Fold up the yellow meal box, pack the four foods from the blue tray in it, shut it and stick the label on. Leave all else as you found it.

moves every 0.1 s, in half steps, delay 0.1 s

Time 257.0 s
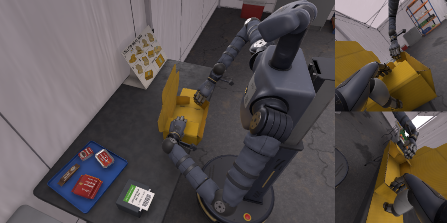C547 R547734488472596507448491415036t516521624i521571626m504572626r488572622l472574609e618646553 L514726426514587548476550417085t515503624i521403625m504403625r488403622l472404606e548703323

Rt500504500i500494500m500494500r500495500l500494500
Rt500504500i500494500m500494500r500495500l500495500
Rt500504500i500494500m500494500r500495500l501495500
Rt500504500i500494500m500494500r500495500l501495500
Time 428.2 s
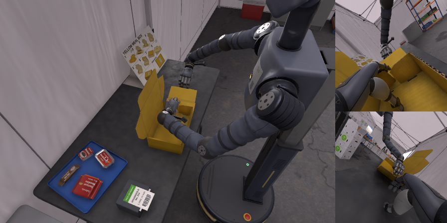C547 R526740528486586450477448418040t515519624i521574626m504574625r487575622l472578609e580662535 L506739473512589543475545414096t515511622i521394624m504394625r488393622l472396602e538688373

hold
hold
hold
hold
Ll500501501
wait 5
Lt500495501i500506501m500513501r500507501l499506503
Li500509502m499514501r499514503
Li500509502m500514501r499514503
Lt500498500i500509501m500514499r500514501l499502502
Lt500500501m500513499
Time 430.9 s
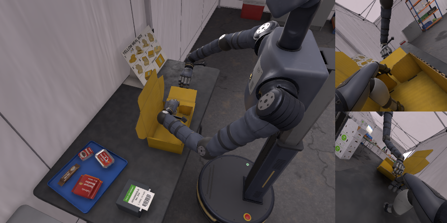C547 R526740527486586450477448418040t515519624i521574626m504574625r487575622l472578609e580662536 L506738473512590542475544414078t516512623i521416625m504422625r487421621l471402606e538688373

R491494473
R491484473
R491474473e518470524
R489478474498502500500
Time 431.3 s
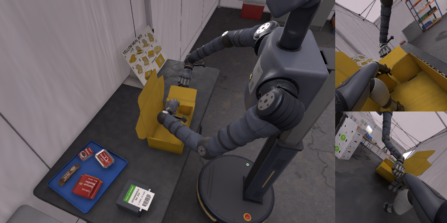C547 R524737521486586451477449417040t515519624i521574626m504574625r487575622l472578609e584659539 L506738473512590543475544414078t516512623i521416625m504422625r487421621l471402606e538688373

R488488470
R487496464496500501500
R486500462494500501500
R488504460494500501500
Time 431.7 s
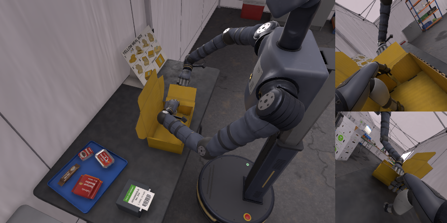C547 R522734514485585449477447419040t515519624i521574626m504574625r487575622l472578609e586655542 L506738473512590542475544414078t516512623i521416625m504422625r487421621l471402606e538688373

R488506462496500501500
R489510466496500501500
R490514469496500501500
R492514477496500501500
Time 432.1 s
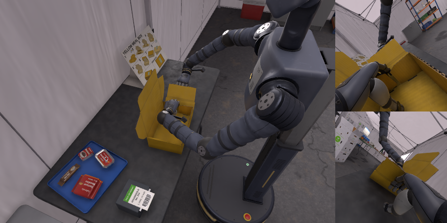C547 R519736504484582446477443421040t515519624i521574626m504574625r487575622l472578609e585658540 L506738473512590543475544414078t516512623i521416625m504422625r487421621l471402606e538688373

R492510485
hold
R498502499
hold
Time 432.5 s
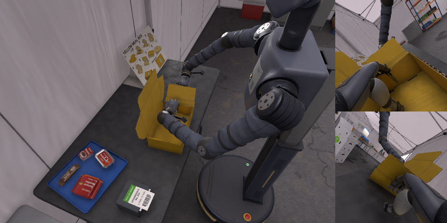C547 R518737502484582445477443421040t515519624i521574626m504574625r487575622l472578609e584660539 L506738473512590543475544414078t516512623i521416625m504422625r487421621l471402606e538688373

hold
L504502499
Rm500501500 L504486501
L502460501
L500442498
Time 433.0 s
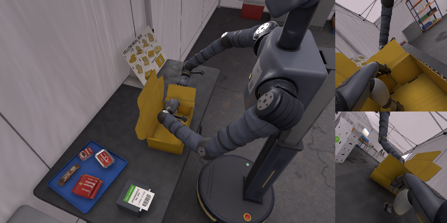C547 R518738503484582445477443421040t515519624i521574626m504574625r487575622l472578609e584660539 L506736473513589543475545414077t515511623i521416625m504422625r487421621l471403606e538689372

L502502500500500500500
hold
hold
hold
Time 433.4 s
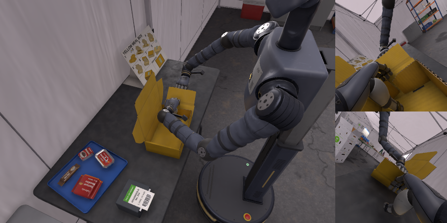C547 R518737503484582445477443421041t515519624i521574626m504575625r487575622l472578609e584660539 L506735473513589543475545414077t515511623i521416625m504422625r487421621l471403606e538689371

hold
L499472496
L498448492
Rm499500500 L499452488496500501500
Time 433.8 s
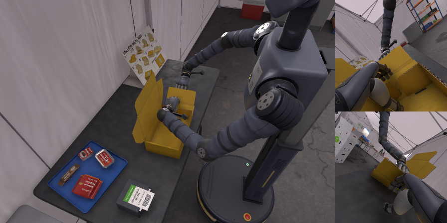C547 R518737503484582445477443421041t515519624i521574626m504575625r487575622l472578609e584660539 L506729473513589543475545414077t515511623i521416625m504422625r487421621l471403606e537688369

L500472477492500502500
L503486454486500503500
L504496433484500504500
Rm501500500 L506500426483500504500
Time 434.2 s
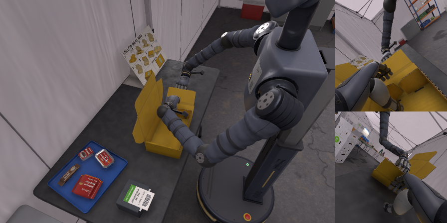C547 R518737503484582445477443421041t515519624i521574626m503575625r487575622l472578609e584660539 L506725465510593536474538411077t515511623i521416625m504422625r487421621l471403606e535687363

L507502428483500504500
L508508434483500504500
L509514438484500504500
L510520442484500504500
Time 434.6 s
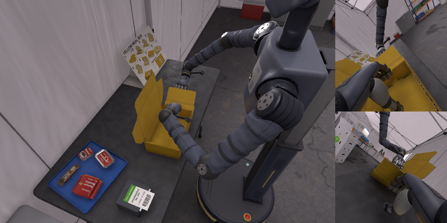C547 R518737503484582445477443421040t515519624i521574626m504574625r487575622l472578609e584660539 L507727449507597524474525407077t515511623i521416625m504422625r487421621l471403606e535686350

L510522448486500503500
L506520459488502503500
L505516470492500500500
L504508484496500501500
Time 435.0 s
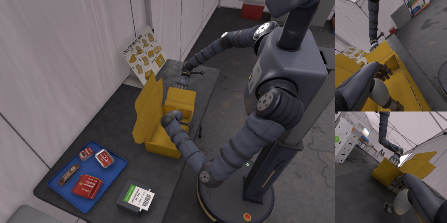C547 R518737502484582445477443421040t515519624i521574626m504574625r487575622l472578609e584660539 L509731439504599515473515405077t515511623i521416625m504422625r487421621l471403606e537685342

L501502496
hold
hold
L500502494498500500500t500490502i500505500m500504500r500504500l501504502
L500502484t500482502i500512500m500512500r500512500l501512503
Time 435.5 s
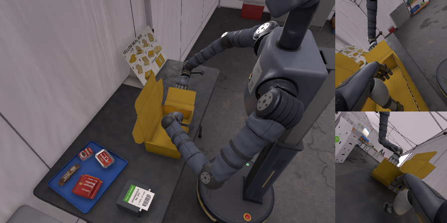C547 R518737503484582445477443421040t515519624i521574626m504574625r487575622l472578609e584660539 L509732437504599514473514405077t515511623i521416625m504422625r487421621l471403606e537685340

L502506475498500500500i500512500m500512500l501512502
L503508470496502501500t500488500i500512500m500511500r500511500l500512501
L503510470494502501500t500490500i500511500r500505500l500507499
Rm499500500 L501514471494502501500t500490500i500507500r500504500l500509499
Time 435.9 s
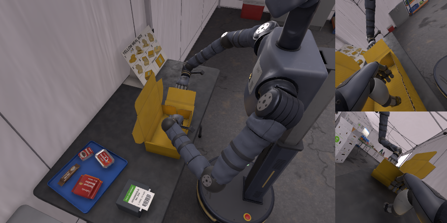C547 R518737503484582445477443421040t515519624i521574626m504574625r487575622l472578609e584660539 L509733432503599511472512405044t515492625i521430625m504435625r487435621l472419610e538684336

L500518473t500488500i500505500l500511500
L501518479496502501500t500487500i500503500m500501500l500512500
L502520483494500501500t500486500i500502500l500505500
L500522485t500496500i500502500l500505500
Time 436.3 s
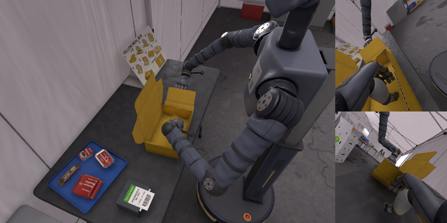C547 R518737503484582445477443421040t515519624i521574626m503574625r487575622l472578609e584660539 L509736427502600508471509405028t515480625i521437625m504437625r487437621l472430609e539684334

Rm501500500 L500524490498500500500t501488497i500506498m500503499
L499526494t500497499i500501500m500501500
L499524496498500500500t501489497i500503499m500502499
L501518498t500501501i500496501m500498500
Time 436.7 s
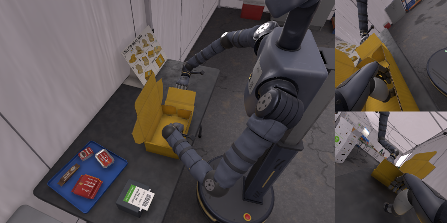C547 R518737503484582445477443421040t515519624i521574626m504574625r487575622l472578609e584660539 L509742424502600506471506405013t515468623i521441625m504439625r487437621l472435609e540685334

Lt500499500i499500500m500500499
Lt500495499i500503499m500501499
L500500500t499502501i500499501m500499501
hold
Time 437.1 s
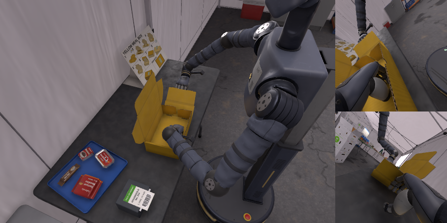C547 R518737503484582445477443421040t515519624i521574626m504574625r487575622l472578609e584660539 L509744424501600505471506404011t516466623i520440625m504439624r487437621l472435609e540685334

Li500496501
hold
hold
L500506500t500501500
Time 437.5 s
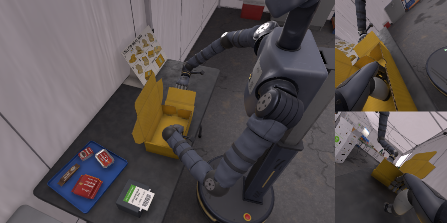C547 R518737503484582445477443421040t515519624i521574626m504574625r487575622l472578609e584660539 L509744424501600505471506404015t515468624i521438625m504438626r487437621l472435609e540685334

L500512500
L500516500
Lt500501501
Rm500501501 L502518500
Lt499502501
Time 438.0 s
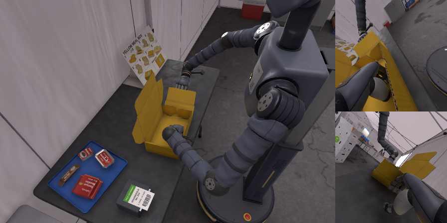C547 R518737502484582445477443421040t515519624i521574626m504574625r487575622l472578609e584660539 L509744424501600505471505404015t516468624i521438625m504438626r487437621l472435609e540685334

Rm499501500
hold
L501516498t498502501
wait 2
R497496497t500496500i500504500m500504500r500504500l500503500 Lt498503501
R496490493t500488500i500513500m501513500r500512500l500512500
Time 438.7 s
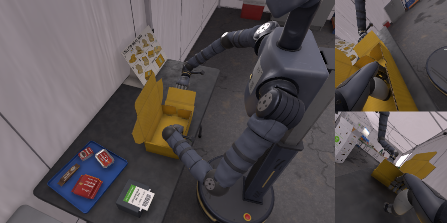C547 R519737502484582445477443421041t515519624i521574626m503575625r487575622l472578609e584660539 L509744424501600505471505404015t516468624i521438625m504438626r487437621l472435609e540685334

R495482489502502500500t500480500i500520500m501519500r500517501l500518497
R495476487504502499500t500482500i500518500m501526498r500517500l500515496 Lt497503501
R494472485504502499500m501522497r500511499
R494472483504502499500m500516497l500505498 Lt497504501
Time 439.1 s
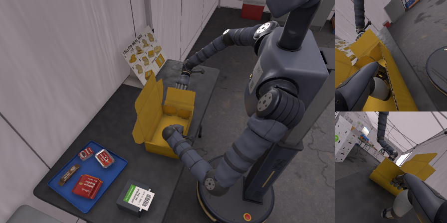C547 R518733500484583447476444420082t515500625i521595626m504598625r487594622l472593608e586657541 L509744424501600505471505404015t516468624i521438625m504438626r487437621l472435609e540685334

R496472483
R496470483501500498500m500503500
R496468483503500497500m500499501
R496468483504500499500m500496501
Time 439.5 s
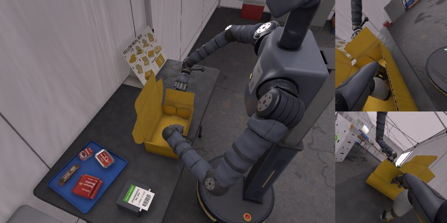C547 R517726496484584449475446419090t515497624i521596626m504607623r487597621l472598606e588652544 L509744424501600505471505404015t516468625i521438625m504438626r487437621l472435609e540685334

R495470481m500495501 Lt497504500
R495476479502500500500m500495501
R492480475m500496501
R491484471m500497500 Lt496504501
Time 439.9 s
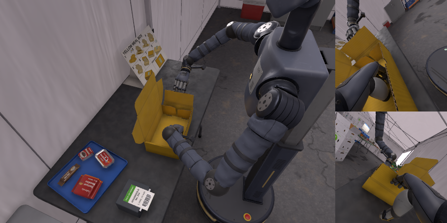C547 R517720492484586451475448418086t515497624i521596626m504600625r487597621l472598606e590648546 L509744424501600505471505404016t515468624i521438625m504438626r487437621l472435609e540685334

R488488470m500498500 L501516498
R486490470 L501518498
R488492470m499500500
R489494474 Lt497504501
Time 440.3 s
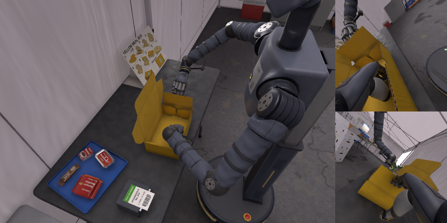C547 R514717485484586451475448418084t515497624i521596626m504596625r487597621l472598606e589648546 L509744424501600505471505404016t515469624i521438625m504438626r487437621l472435609e540685334

R491494480
R492496485
Ri500502499
hold
